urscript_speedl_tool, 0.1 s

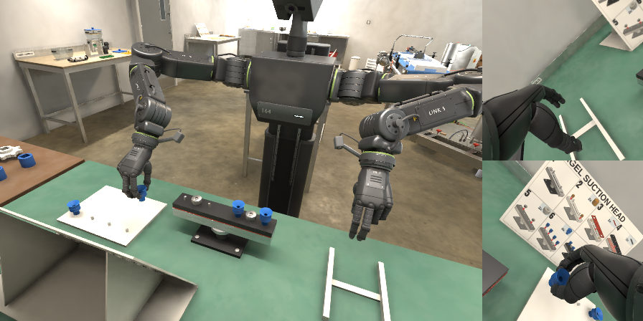R -238 413 538, -1 100 -1, -38 -1 -92, 21, tips 13 23 104, 20 56 105, 6 57 105, -9 36 47, -18 35 42. L 255 368 403, 0 100 0, 32 0 95, 66, tips 12 0 105, 20 -78 106, 5 -79 105, -8 -34 55, -18 -33 50. Base. Camera 537, 2 50 87, 100 -5 0

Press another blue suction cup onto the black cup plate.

speedl(in_tool([0.223, -0.056, -0.061, 0.00, 0.00, -0.25]), a=5) # right
rq_move(235) # right
set_thumb([0.000, 0.000, 0.000]) # right
set_index([0.000, 0.000, 0.000]) # right
set_middle([0.000, 0.000, 0.000]) # right
set_ring([0.000, 0.000, 0.000]) # right
set_little([0.000, 0.000, 0.000]) # right
speedl(in_tool([0.000, 0.000, 0.000, 0.00, 0.00, 0.00]), a=5) # left
rq_move(46) # left
set_thumb([0.000, 0.000, 0.000]) # left
set_index([0.000, 0.000, 0.000]) # left
set_middle([0.000, 0.000, 0.000]) # left
set_ring([0.000, 0.000, 0.000]) # left
set_little([0.000, 0.000, 0.000]) # left
set_base([0.000, 0.000, 0.00])
